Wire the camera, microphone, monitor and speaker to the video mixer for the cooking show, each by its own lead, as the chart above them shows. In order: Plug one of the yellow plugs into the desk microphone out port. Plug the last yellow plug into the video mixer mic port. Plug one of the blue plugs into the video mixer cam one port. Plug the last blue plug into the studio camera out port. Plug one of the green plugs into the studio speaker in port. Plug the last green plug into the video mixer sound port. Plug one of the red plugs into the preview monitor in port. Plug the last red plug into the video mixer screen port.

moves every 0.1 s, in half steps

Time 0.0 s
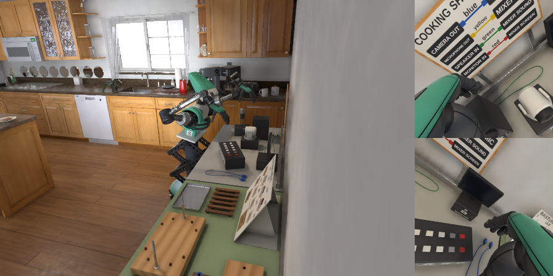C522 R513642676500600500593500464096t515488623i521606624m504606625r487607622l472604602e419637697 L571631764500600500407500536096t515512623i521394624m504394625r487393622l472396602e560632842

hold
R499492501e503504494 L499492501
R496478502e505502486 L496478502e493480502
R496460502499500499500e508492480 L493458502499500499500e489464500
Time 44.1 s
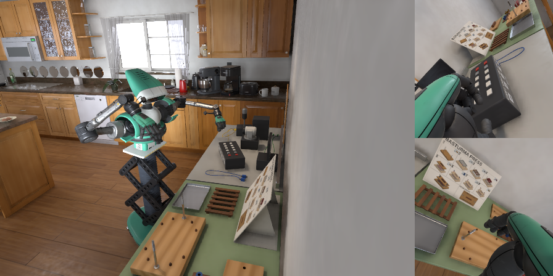C522 R423618548500600500590500455096t515488623i521606624m504606625r487607622l472604602e332616573 L515688741505595468475532591014t517473606i517432608m506456574r490460566l478461560e432639806

L520554560500416550500
L519558559501414545500e472486506
L519560556504414542500e486482503
L517566552505420535500
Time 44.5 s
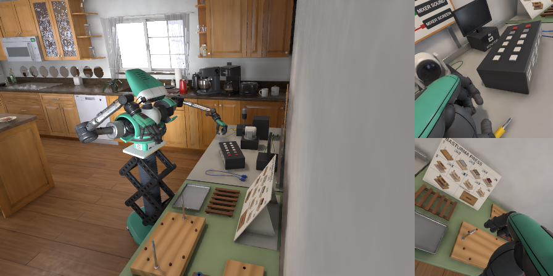C522 R423618548500600500590500455096t515488623i521606624m504606625r487607622l472604602e332616573 L519700753492594467419513558014t517473606i517432608m506456574r490460566l478461560e427636807

L515570542508430527500
L508572521508458515500
L503564503503484506500
L500540497
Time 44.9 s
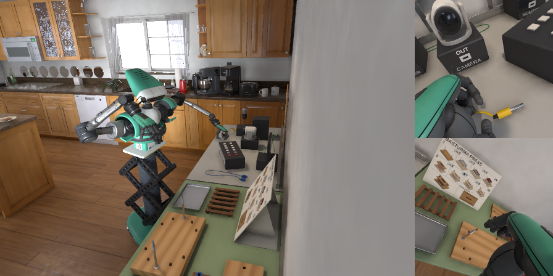C522 R423618548500600500590500455096t515488623i521606624m504606625r487607622l472604602e332616573 L520714759490594467404500528014t517473606i517432608m506456574r490460566l478461560e431633807

L500516500
L500500500
hold
hold
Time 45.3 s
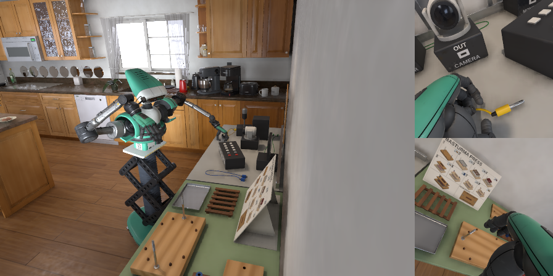C522 R423618548500600500590500455096t515488623i521606624m504606625r487607622l472604602e332616573 L520716759490594467404500529014t517473606i517432608m506456574r490460566l478461560e432633806

hold
L497504486
L494508472
L490520463
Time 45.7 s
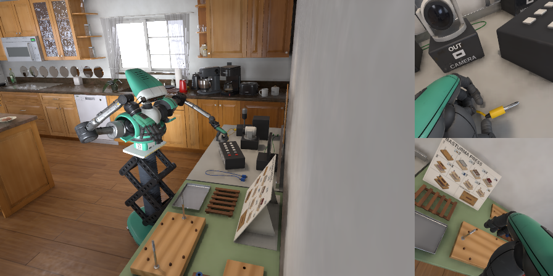C522 R423618548500600500590500455096t515488623i521606624m504606625r487607622l472604602e332616573 L520718755490594467404500529014t517473606i517432608m506456574r490460566l478461560e433633806

L493528466501502499500
L495530479
L498524493
L500514500
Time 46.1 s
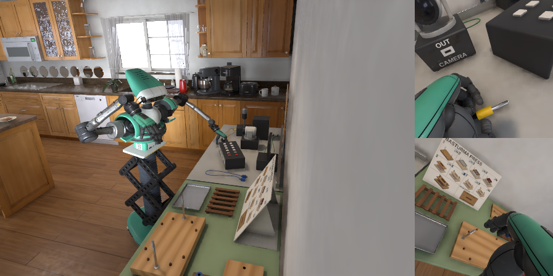C522 R423618548500600500590500455096t515488623i521606624m504606625r487607622l472604602e332616573 L519723751490594468404500530014t517473606i517432608m506456574r490460566l478461560e436633805

hold
hold
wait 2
L499502501499498501500
hold
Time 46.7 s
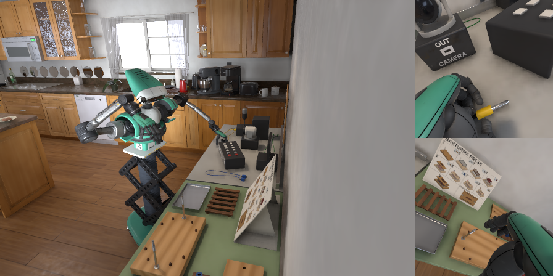C522 R423618548500600500590500455096t515488623i521606624m504606625r487607622l472604602e332616573 L519724751490594467404500529014t517473606i517432608m506456574r490460566l478461560e437633805

L500504500
hold
Lt500501501
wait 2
Lt500496501i500505501
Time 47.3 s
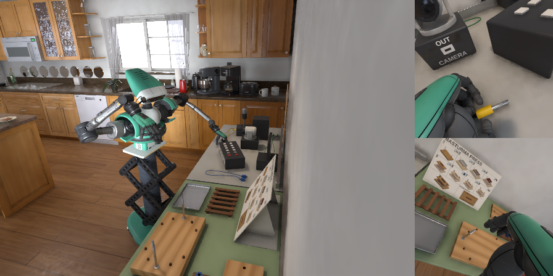C522 R423618548500600500590500455096t515488623i521606624m504606625r487607622l472604602e332616573 L519724751490594467404500529014t517473606i517433607m506456574r490460566l478461560e437633805

hold
Lt500496500i501505500
L500502500t500497500i501505500
Li501505500
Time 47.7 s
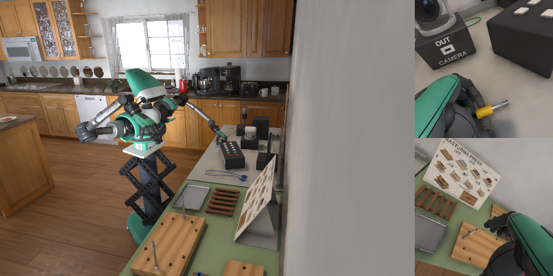C522 R423618548500600500590500455096t515488623i521606624m504606625r487607622l472604602e332616573 L519724751490594467404500529006t518469606i518440608m506456574r490460566l478461560e437633805

Lt499498500i500505500
Lt499497500i500505500
Lt500500499i500501499
Lt500498498i500503498m500500498r500500498l501500498
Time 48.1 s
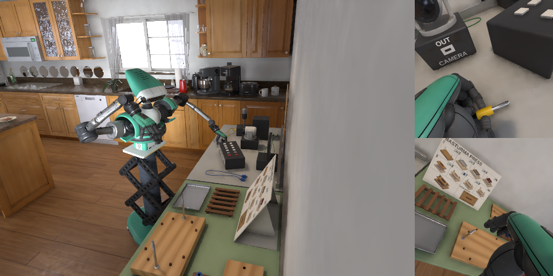C522 R423618548500600500590500455096t515488623i521606624m504606625r487607622l472604602e332616573 L519724751490594467404500529004t518468606i518442608m506456574r490460566l478461560e437633805

Lm500500497r500500497
Lt500498499m500500497r500500497l501500497
L499498501t500497499i501505498m500500497r500500497
L499490501501502501500t500494498i501507497m500500497r500500497l500500497
